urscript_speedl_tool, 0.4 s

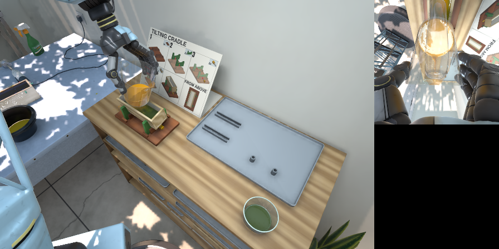R -197 468 602, 31 92 -24, 63 0 78, 109, tips 0 -71 176, 30 56 178, 0 62 178, -30 59 178. Base. Camera 756, -3 78 63, 100 4 0

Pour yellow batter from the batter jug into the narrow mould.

speedl(in_tool([-0.138, -0.025, 0.070, -0.02, -0.28, -0.03]), a=5)
rq_move(97)
set_thumb([0.000, 0.000, 0.000])
set_index([0.000, 0.000, 0.000])
set_middle([0.000, 0.000, 0.000])
set_ring([0.000, 0.000, 0.000])
set_base([0.000, 0.000, 0.000])
